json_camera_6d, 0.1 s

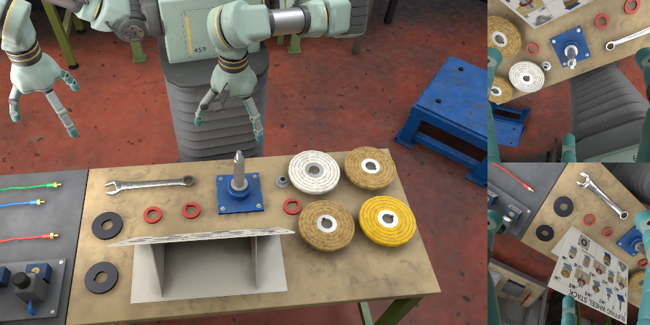R -417 -114 943, 0 59 81, 98 -16 12, 142, tips 0 -82 147, 71 41 147, -71 41 147. L -21 -106 964, 0 59 81, -98 17 -13, 142, tips 0 82 147, 71 -41 147, -71 -41 147. Base. Camera 1936, 0 -59 -80
{"right": {"position": [-0.417, -0.114, 0.943], "rotation": [-0.205, -0.788, 0.580, 0.979, -0.164, 0.124], "gripper": 0.142, "thumb": [0.000, -0.082, 0.147], "index": [0.071, 0.041, 0.147], "middle": [-0.071, 0.041, 0.147]}, "left": {"position": [-0.021, -0.106, 0.964], "rotation": [0.208, 0.788, -0.579, -0.978, 0.166, -0.126], "gripper": 0.142, "thumb": [0.000, 0.082, 0.147], "index": [0.071, -0.041, 0.147], "middle": [-0.071, -0.041, 0.147]}, "base": [0.000, 0.000, 0.000]}

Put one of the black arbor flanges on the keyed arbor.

{"right": {"position": [-0.424, -0.118, 0.945], "rotation": [-0.180, -0.790, 0.587, 0.984, -0.148, 0.102], "gripper": 0.142, "thumb": [0.000, -0.082, 0.147], "index": [0.071, 0.041, 0.147], "middle": [-0.071, 0.041, 0.147]}, "left": {"position": [-0.020, -0.107, 0.964], "rotation": [0.208, 0.788, -0.579, -0.978, 0.166, -0.126], "gripper": 0.142, "thumb": [0.000, 0.082, 0.147], "index": [0.071, -0.041, 0.147], "middle": [-0.071, -0.041, 0.147]}, "base": [0.000, 0.000, 0.000]}
